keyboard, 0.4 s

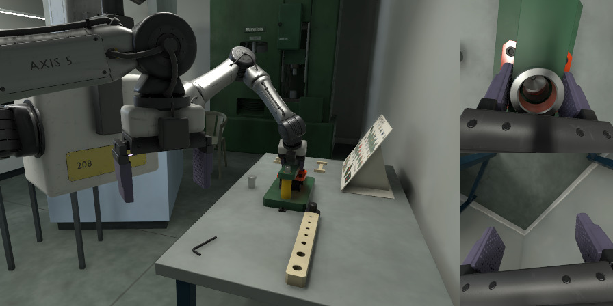R -84 150 405, 0 100 0, 87 0 49, 94. L 243 347 1152, 17 87 46, 94 0 -34, 57. Base. Camera 1288, 0 26 97, 100 -1 0

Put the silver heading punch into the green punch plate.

L> z11
